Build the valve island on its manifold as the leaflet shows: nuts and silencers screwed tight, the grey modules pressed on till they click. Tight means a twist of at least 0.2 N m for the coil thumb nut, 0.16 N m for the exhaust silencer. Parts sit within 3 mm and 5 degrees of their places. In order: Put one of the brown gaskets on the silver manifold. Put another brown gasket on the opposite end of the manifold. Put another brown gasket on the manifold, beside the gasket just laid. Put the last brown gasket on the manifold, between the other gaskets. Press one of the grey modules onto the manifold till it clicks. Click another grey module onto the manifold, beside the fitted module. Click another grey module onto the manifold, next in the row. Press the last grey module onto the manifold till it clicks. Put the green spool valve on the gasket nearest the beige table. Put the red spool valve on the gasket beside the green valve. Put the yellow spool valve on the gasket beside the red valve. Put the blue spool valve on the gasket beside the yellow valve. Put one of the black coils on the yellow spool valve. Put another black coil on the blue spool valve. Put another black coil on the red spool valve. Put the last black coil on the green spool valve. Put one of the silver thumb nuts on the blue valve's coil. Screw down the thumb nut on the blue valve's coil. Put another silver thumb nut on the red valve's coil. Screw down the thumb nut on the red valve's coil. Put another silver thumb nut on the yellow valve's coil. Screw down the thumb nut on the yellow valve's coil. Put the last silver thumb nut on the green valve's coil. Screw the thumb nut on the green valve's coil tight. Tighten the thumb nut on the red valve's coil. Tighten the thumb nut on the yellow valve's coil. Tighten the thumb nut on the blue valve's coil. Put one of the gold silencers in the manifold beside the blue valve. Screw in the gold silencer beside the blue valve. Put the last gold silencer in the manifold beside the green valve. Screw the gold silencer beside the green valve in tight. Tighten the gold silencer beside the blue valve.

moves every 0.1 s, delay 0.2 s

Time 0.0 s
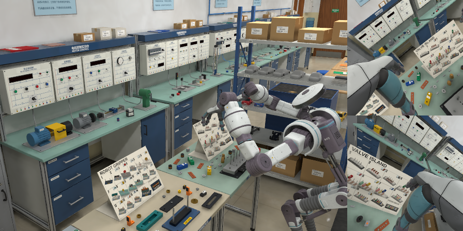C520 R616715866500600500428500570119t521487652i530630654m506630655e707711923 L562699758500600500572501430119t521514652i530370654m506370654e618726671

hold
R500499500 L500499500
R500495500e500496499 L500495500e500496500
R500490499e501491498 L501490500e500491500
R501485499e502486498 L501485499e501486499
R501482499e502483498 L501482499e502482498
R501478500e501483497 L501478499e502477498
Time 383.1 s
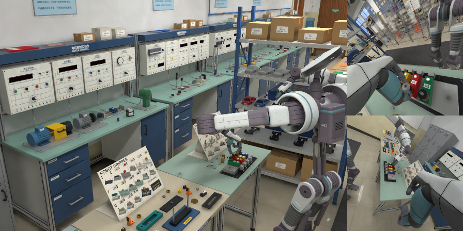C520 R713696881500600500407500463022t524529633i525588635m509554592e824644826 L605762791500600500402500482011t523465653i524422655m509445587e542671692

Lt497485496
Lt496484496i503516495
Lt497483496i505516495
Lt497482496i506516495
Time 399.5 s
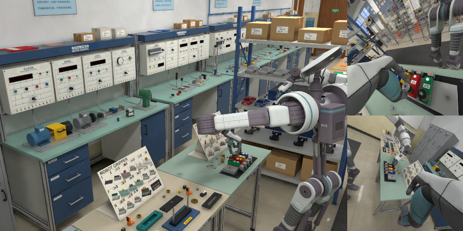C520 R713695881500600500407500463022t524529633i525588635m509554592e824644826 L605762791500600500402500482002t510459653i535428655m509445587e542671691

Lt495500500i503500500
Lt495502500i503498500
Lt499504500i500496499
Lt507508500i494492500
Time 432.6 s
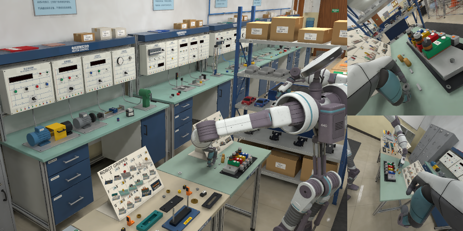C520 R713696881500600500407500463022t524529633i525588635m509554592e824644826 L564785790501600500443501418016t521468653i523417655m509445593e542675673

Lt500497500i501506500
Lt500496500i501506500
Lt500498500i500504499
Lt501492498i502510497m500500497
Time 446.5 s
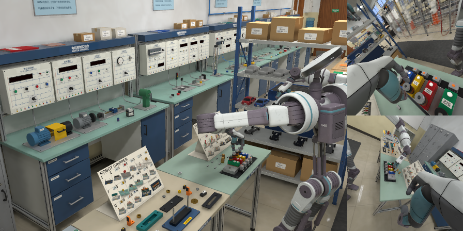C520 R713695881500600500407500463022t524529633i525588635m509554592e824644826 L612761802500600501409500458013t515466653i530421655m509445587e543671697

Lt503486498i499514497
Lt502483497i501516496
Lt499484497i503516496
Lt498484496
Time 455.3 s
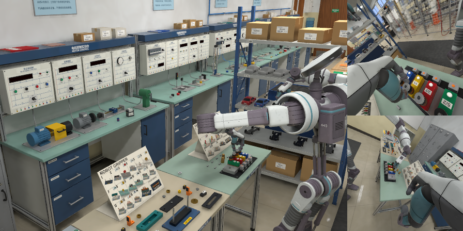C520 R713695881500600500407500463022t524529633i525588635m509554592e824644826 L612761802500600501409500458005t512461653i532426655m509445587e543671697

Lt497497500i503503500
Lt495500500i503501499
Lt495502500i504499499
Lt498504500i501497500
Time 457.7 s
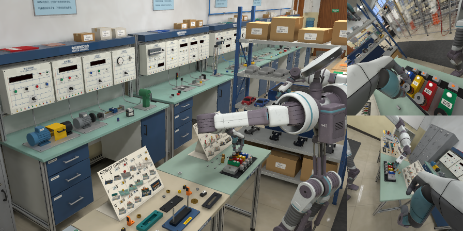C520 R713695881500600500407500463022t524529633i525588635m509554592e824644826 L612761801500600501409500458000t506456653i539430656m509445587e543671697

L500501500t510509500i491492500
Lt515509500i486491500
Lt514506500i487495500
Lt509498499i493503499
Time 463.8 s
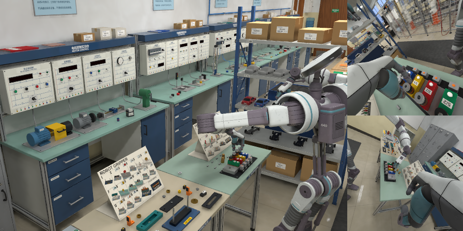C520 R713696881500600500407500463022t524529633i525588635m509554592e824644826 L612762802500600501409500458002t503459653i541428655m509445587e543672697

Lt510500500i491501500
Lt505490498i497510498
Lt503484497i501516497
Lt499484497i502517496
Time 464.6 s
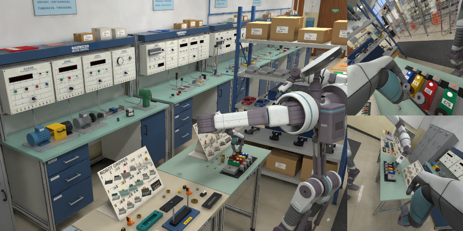C520 R713696881500600500407500463022t524529633i525588635m509554592e824644826 L612762802500600501409500458009t519464653i525424655m509445587e543672697

Lt499481497i504517495
Lt501481497i504518495
Lt502481497i502518495
hold
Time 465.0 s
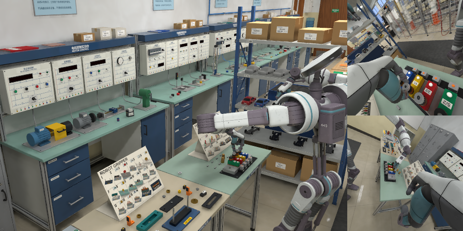C520 R713696881500600500407500463022t524529633i525588635m509554592e824644826 L612762801500600500409500458006t512461653i530426656m509445587e543672697

Lt497497500i502503499
Lt496500500i503501499
Lt495502500i504499499
Lt498504500i501497500
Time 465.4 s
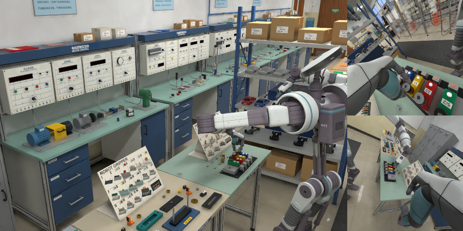C520 R713696881500600500407500463022t524529633i525588635m509554592e824644826 L612762801500600500409500458000t507457653i538430656m509445587e543672697

Lt505507500i495493500
Lt512509500i488491500
Lt516508500i486493500
Lt512503500i489498500
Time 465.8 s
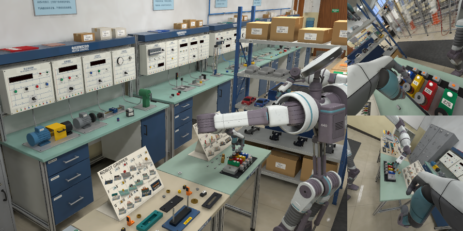C520 R713696881500600500407500463022t524529633i525588635m509554592e824644826 L612762802500600501409500458005t505461653i539426655m509445587e543672697

Lt507495499i495507499
Lt504486497i500514497
Lt503483496i502516496
Lt499484497i503516496
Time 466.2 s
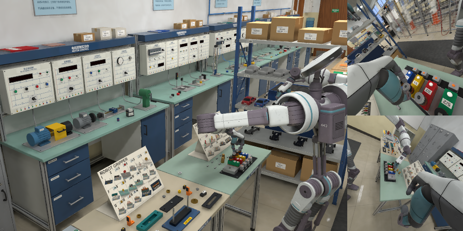C520 R713696881500600500407500463022t524529633i525588635m509554592e824644826 L612762802500600501409500458012t521466653i524422655m509445587e543672697

Lt498484497
Lt498484496i504516495
Lt498483496i504517495
Lt499482497i504517495
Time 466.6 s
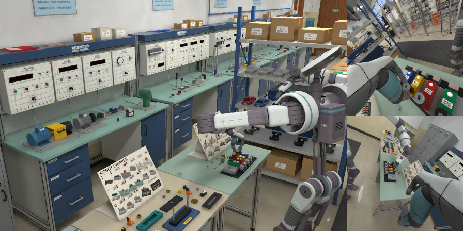C520 R713696881500600500407500463022t524529633i525588635m509554592e824644826 L612762802500600501409500458009t518463653i525424655m509445587e543672697

Lt500481497i503518495
Lt502481497i502518495
Lt503481497
Li498517495
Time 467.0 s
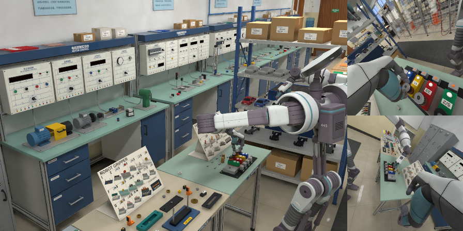C520 R713696881500600500407500463022t524529633i525588635m509554592e824644826 L612762801500600501409500458003t510460653i534427656m509445587e543672697

Lt497499500i503502499
Lt495502500i504499499
Lt496503500i503497499
Lt502506500i498494500
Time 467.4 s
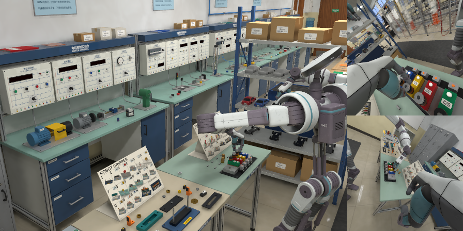C520 R713696881500600500407500463022t524529633i525588635m509554592e824644826 L612762802500600501409500458000t506456653i539430655m509445587e543672697

Lt510509500i491492500
Lt515509500i486492500
Lt514506500i487496500
Lt508498499i492503499
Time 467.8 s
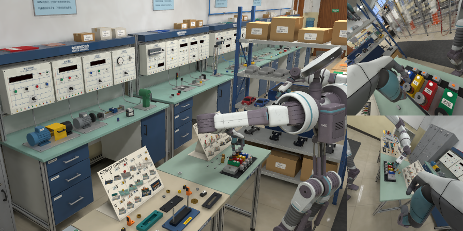C520 R713696881500600500407500463022t524529633i525588635m509554592e824644826 L612762802500600501409500458009t510464653i535423655m509445587e543672697

Lt505489498i498511498
Lt503484497i501516497
Lt499484496i502516496
hold
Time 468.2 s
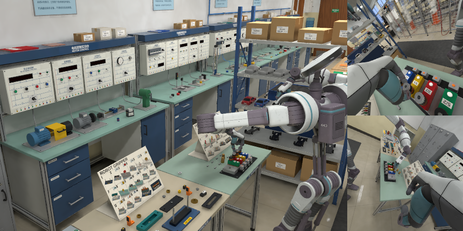C520 R713696881500600500407500463022t524529633i525588635m509554592e824644826 L612762802500600501409500458010t521465653i524423655m509445587e543672697

Lt498484496i504516495
Lt498483496i505516495
Lt498482497i505517495
Lt499481497i504517495
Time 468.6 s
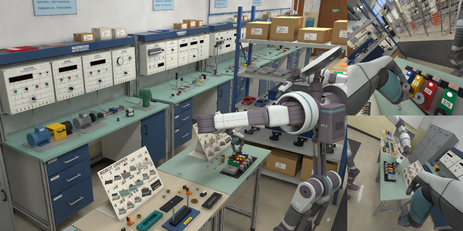C520 R713696881500600500407500463022t524529633i525588635m509554592e824644826 L612762802500600501409500458009t517464653i526424655m509445587e543672697

Lt500481497i502518495
Lt502481497i500518495
Lt504482498i499517495
Lt497498500i503503499
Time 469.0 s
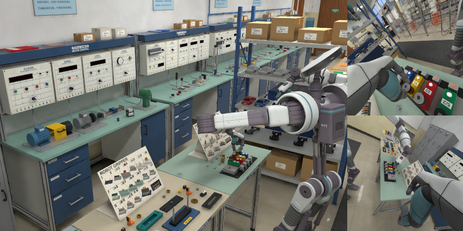C520 R713695881500600500407500463022t524529633i525588635m509554592e824644826 L612762801500600501409500458002t509459653i535428655m509445587e543672697

Lt495501500i504500500
Li504498500
Lt499505500i500496500
L500501500t507508500i494493500
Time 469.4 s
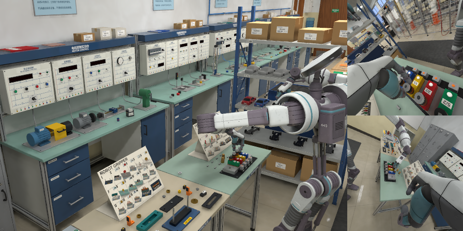C520 R713696881500600500407500463022t524529633i525588635m509554592e824644826 L612762802500600501409500458000t503458653i541429655m509445587e543672697

Lt513510500i487491500
Lt516508500i486493500
Lt511502499i490499499
Lt506492498i496508498
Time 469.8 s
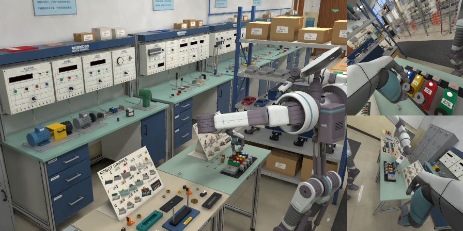C520 R713696881500600500407500463022t524529633i525588635m509554592e824644826 L612762802500600501409500458014t516467653i529420655m509445587e543672697

Lt503485497i500515497
Lt502483497i501516496
Lt498484497i502516496
Li504516496
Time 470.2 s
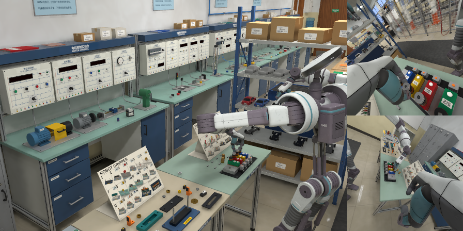C520 R713696881500600500407500463022t524529633i525588635m509554592e824644826 L612762802500600501409500458010t521464653i524424655m509445587e543672697

Lt498484496i505516495
Lt498483496i505517495
Lt499482497i504517495
Lt500481497i503517495
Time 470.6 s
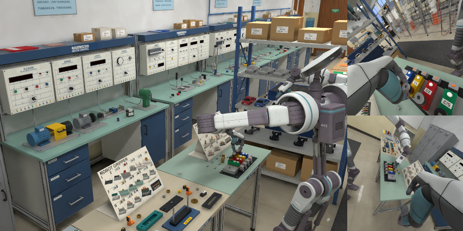C520 R713696881500600500407500463022t524529633i525588635m509554592e824644826 L612762802500600501409500458008t516463653i528425655m509445587e543672697

Lt501481498i501517495
Lt503482498i499517495
Lt505483498i498517495
Lt496500500i503502500
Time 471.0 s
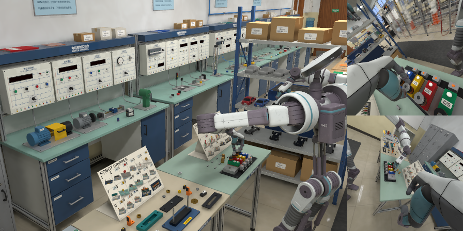C520 R713695881500600500407500463022t524529633i525588635m509554592e824644826 L612762801500600501409500458000t508457653i536429656m509445587e543672697

Lt495502500i505499500
Lt497504500i502497500
Lt503507500i496493500
Lt511509500i489491500
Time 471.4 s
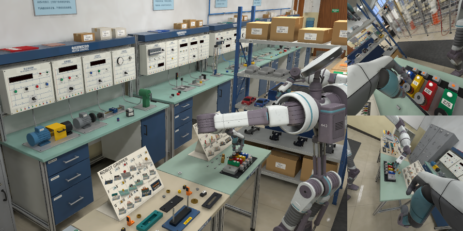C520 R713696881500600500407500463022t524529633i525588635m509554592e824644826 L612762802500600501409500458000t503458653i541430656m509445587e543672697

Lt515509500i485492500
Lt513505499i488497499
Lt508496498i494505498
Lt504487497i499513497
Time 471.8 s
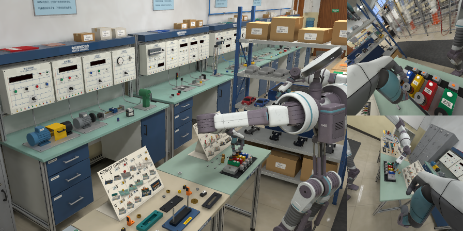C520 R713695881500600500407500463022t524529633i525588635m509554592e824644826 L612762802500600501409500458014t516467654i528420656m509445587e543672697

Lt503483497i502516496
Lt499484497i502516496
Lt498484497i503516496
Lt498484496i504516495
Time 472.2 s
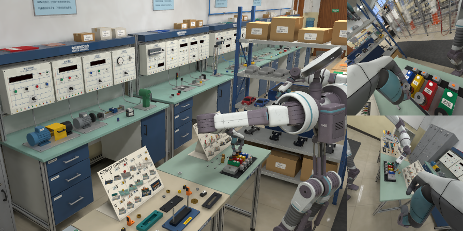C520 R713696881500600500407500463022t524529633i525588635m509554592e824644826 L612762802500600501409500458009t521464653i524424655m509445587e543672697

Lt498483496i505516495
Lt499482497i505517495
Lt500481497
Lt501481497i502517495
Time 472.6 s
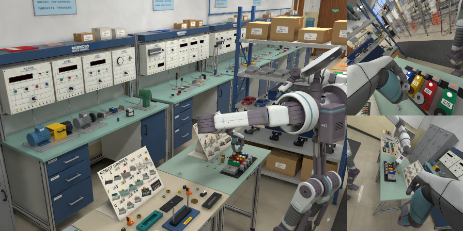C520 R713696881500600500407500463022t524529633i525588635m509554592e824644826 L612762802500600501409500458007t515463653i529425655m509445587e543672697

Lt502481497i500518495
hold
Lt497498500i503503500
Lt495502500i504499499
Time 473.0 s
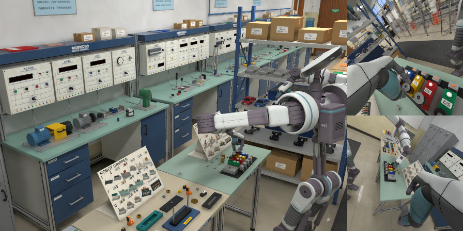C520 R713695881500600500407500463022t524529633i525588635m509554592e824644826 L612762801500600501409500458000t508457653i537429655m509445587e543672697

hold
Lt501505500i499495499
Lt508508500i492492500
Lt515510500i487491500
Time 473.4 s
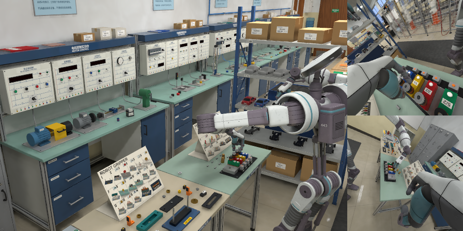C520 R713696881500600500407500463022t524529633i525588635m509554592e824644826 L612762802500600501409500458002t503459653i540428655m509445587e543672697

Lt515508500i486494500
Lt510500500i491501500
Lt505491498i497510498
Lt503484497i501516497
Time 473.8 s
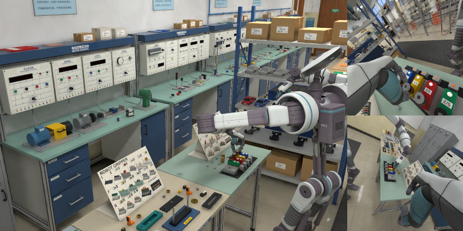C520 R713695881500600500407500463022t524529633i525588635m509554592e824644826 L612762802500600501409500458015t519468653i526420655m509445587e543672697

Lt499484496i502516496
hold
Lt498484496i504516495
Lt498483496
